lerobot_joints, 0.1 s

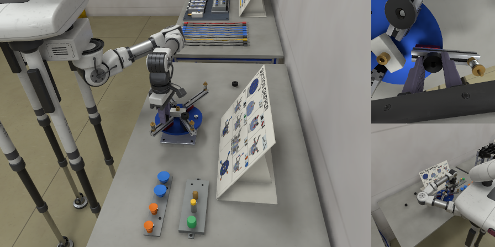R joints -34 96 72 131 74 99 100, 530 -183 131, 0 -1 -100, -33 -95 1, 27. Torso joints 606. Base. Camera 661 -1060 820, -5 77 -63, 100 2 -5
{"j1.pos": -34.5, "j2.pos": 96.0, "j3.pos": 71.6, "j4.pos": 131.4, "j5.pos": 73.6, "j6.pos": 98.8, "j7.pos": 99.8, "grip.pos": 25, "t1.pos": 605.8, "forward.pos": 0.0, "left.pos": 0.0, "turn_left.pos": 0.0}

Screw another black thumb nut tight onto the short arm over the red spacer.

{"j1.pos": -33.5, "j2.pos": 93.6, "j3.pos": 70.6, "j4.pos": 131.3, "j5.pos": 74.4, "j6.pos": 101.4, "j7.pos": 120.0, "grip.pos": 19, "t1.pos": 605.9, "forward.pos": 0.1, "left.pos": 0.1, "turn_left.pos": 0.0}
